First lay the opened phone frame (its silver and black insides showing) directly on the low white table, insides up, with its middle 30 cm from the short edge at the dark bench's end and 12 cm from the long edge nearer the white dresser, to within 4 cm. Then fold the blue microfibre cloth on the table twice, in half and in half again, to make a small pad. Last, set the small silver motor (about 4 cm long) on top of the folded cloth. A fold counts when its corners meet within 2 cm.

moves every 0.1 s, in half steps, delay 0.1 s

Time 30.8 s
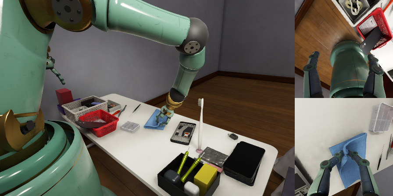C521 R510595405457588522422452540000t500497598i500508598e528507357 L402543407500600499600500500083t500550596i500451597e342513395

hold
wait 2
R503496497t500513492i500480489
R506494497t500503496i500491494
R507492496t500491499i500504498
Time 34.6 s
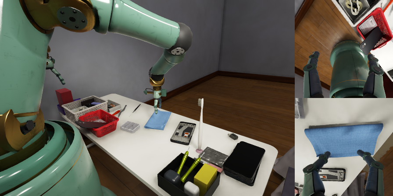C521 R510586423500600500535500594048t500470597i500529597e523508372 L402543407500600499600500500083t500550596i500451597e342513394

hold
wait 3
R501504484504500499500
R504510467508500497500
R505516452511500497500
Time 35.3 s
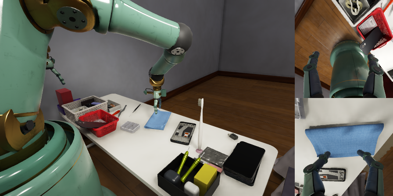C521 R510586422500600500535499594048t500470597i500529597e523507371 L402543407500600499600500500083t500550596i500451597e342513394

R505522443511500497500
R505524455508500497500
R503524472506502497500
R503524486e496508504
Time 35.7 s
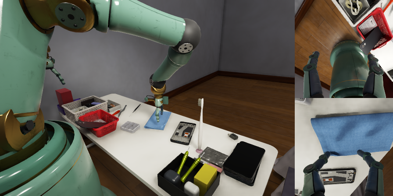C521 R511591412503600508535492593048t500470597i500529597e526506364 L402543407500600499600500500083t500550596i500451597e342513394

R501522493e493510510
R506512497e496506507
R510502496
R513496496
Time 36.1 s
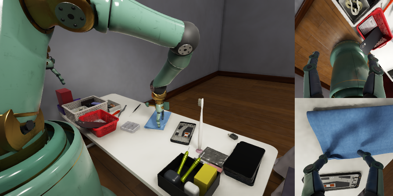C521 R512596410503600509535490593048t500470597i500529597e526507365 L402543407500600499600500500083t500550596i500451597e342513395

R511494494
R511496494
R513498496
R513498496
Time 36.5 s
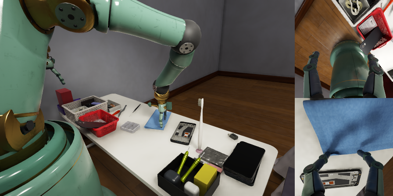C521 R515595409503600509535491593048t500470597i500529597e526506364 L402543407500600499600500500083t500550596i500451597e342513395

R511498494
R511492494
R508484497
R502476513499500501500
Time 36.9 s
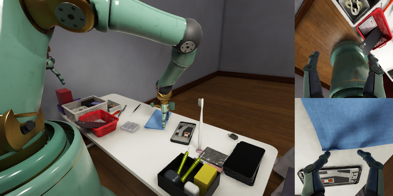C521 R517595408503600509535491593048t500470597i500529597e527505363 L402543407500600499600500500083t500550596i500451597e342513395

R492472531494500503500
R482476550492500503500
R477482561492500503500
R478488554492500503500
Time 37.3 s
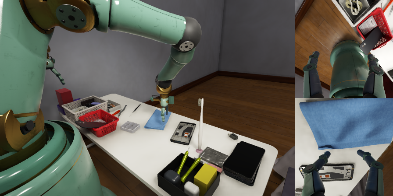C521 R516590416501600505536495593048t500470597i500529597e525507368 L402543407500600499600500500083t500550596i500451597e342513395

R485492538493500501500
R493494518
R497496506
hold
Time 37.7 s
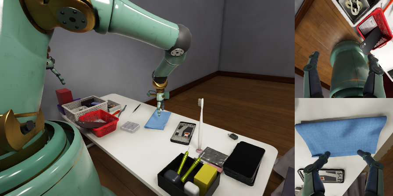C521 R513589423500600500536500593048t500470597i500529597e522508372 L402543407500600499600500500083t500550596i500451597e342513395

hold
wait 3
R500512497500498500500
R500526497499496501500
R499532499500496500500
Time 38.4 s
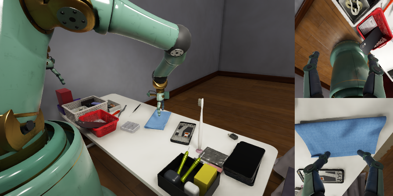C521 R513591423500600500535500594048t500470597i500529597e521510373 L402543407500600499600500500083t500550596i500451597e342513395

R499530499
R499522499
R499514499
R499508499
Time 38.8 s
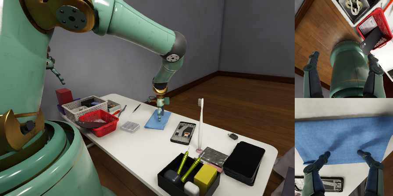C521 R513597423500600500533500594048t500470597i500529597e519513375 L402543407500600499600500500083t500550596i500451597e342513395

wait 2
Rt500501500
R499500499
Rt500501499
Ri500501500
R499502499t500505500i500494500
Rt500512500i500488500
Rt500512500i500488500
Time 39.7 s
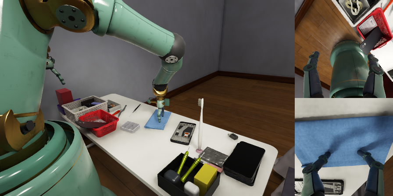C521 R513598423500600501533499594045t500472596i500528597e519514375 L402543407500600499600500500083t500550596i500451597e342513395

Rt500512500i500488500
Rt500512500i500488500
Rt500507500i500492500
Rt500515494i500477490
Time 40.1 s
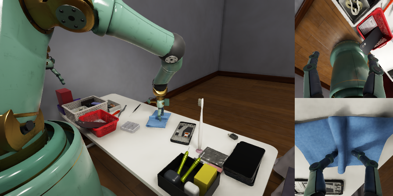C521 R513598423500600500533500594016t500487596i500514596e519514375 L402543407500600499600500500083t500550596i500451597e342513395

Rt500526481i500464470
Rt500530472i500463456
Ri500466460
Rt500528474i500466461
hold
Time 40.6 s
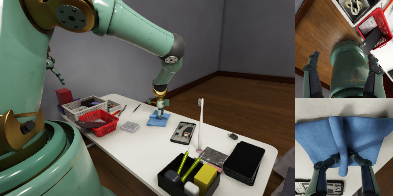C521 R513598423500600500533500594000t500494593i500505593e519514375 L402543407500600499600500500083t500550596i500451597e342513395

hold
R501480501t500524481i500469470
R501462504t500522485i500471477
R503452506t500519488i500474481
R504448507t500518489i500476483
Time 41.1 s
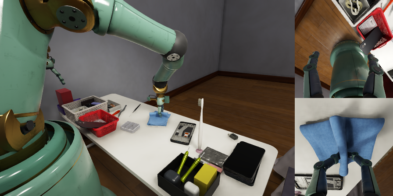C521 R513592424500600500533500594001t500494594i500505594e521511374 L402543407500600499600500500083t500550596i500451597e342513395

R504446510507500499500t500517490i500477485
R506448508514500494500t500516491i500478486
R506454503523502491500i500479487
R504462496527502490500t500515492
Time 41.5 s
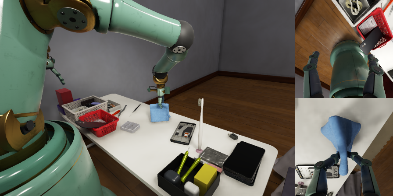C521 R515582426504599510534489594001t500493595i500505594e525505369 L402543407500600499600500500083t500550596i500451597e342513395

R498478484531500488500
R493496473534500488500i500480487
R490506468534500488500
R488512466532500490500
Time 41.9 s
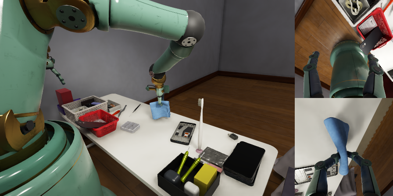C521 R514580422512594533532465588001t500494595i500506595e529501361 L402543407500600499600500500083t500550596i500451597e342513395

R485518463525500491500i500480487
R484524462521500493500
R487528462518500493500
R487528462517500494500
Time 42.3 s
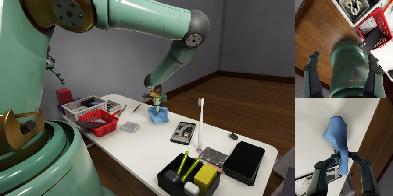C521 R511585414518586548529449581001t500494595i500506595e529503357 L402543407500600499600500500083t500550596i500451597e342513395

R487526465516500496500t500514492
R488526466514500494500
R488526469513500496500
R488524469510500496500
